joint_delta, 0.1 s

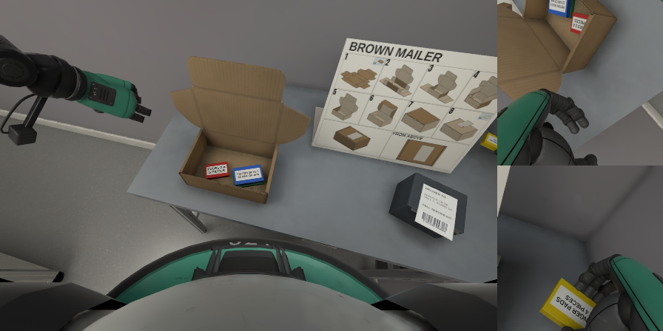R joints 71 87 -94 59 100 -27 11, 419 -743 72, 9 3 -100, 78 -63 6, 45, tips 15 14 124, 21 75 125, 4 74 125, -13 73 122, -27 71 109. L joints 61 88 -62 126 82 -53 -70, 445 307 174, 60 33 -73, 1 91 42, 34, tips 15 -22 124, 24 -71 125, 6 -72 125, -10 -40 66, -22 -40 59. Torso joints 324. Base. Head 0 57. Camera 91 0 513, 50 0 -87, 0 -100 0

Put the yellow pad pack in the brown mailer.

R543543555545438415514485t501515498i500492499m500496499r500498500l500500500 L500500500500500500500501t500500500i500500500m500500501r500500500l500500500 B500500500
